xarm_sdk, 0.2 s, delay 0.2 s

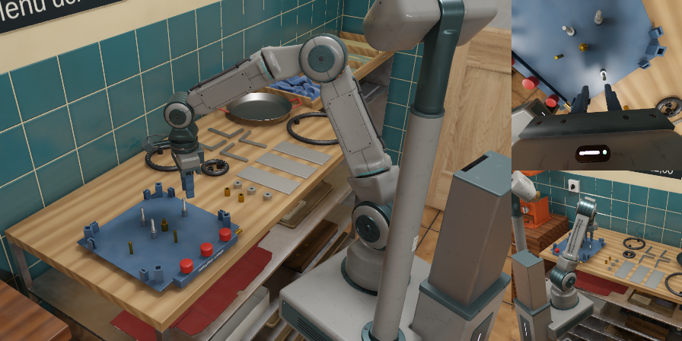R 491 239 111, -1 0 -100, 94 -33 0, 29. Base. Camera -450 825 845, 64 -56 -53, -66 -76 0
arm.set_servo_cartesian([491.3, 238.9, 110.6, -179.7, 0.3, 70.5])
arm.set_gripper_position(225)
base.move(0.0, 0.0, 0.0)

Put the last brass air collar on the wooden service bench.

arm.set_servo_cartesian([493.3, 313.5, 99.2, -179.8, -0.2, 73.0])
base.move(0.0, 0.1, 0.0)
